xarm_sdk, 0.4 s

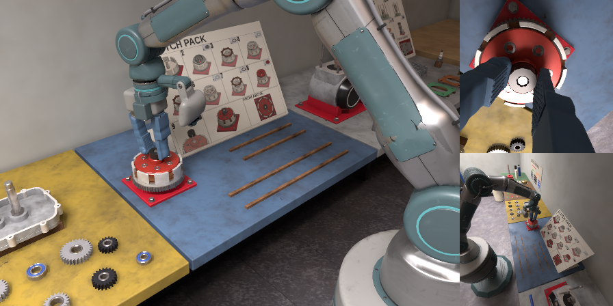R 603 115 93, -10 -3 -99, -96 -26 10, 30. Base. Camera -58 589 584, 59 -62 -52, -72 -69 1
arm.set_servo_cartesian([603.2, 114.8, 93.4, 174.1, -0.4, -74.7])
arm.set_gripper_position(285)
base.move(0.0, 0.0, 0.0)

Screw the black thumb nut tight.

arm.set_servo_cartesian([607.3, 128.8, 93.9, 174.1, -0.3, -130.5])
arm.set_gripper_position(3)
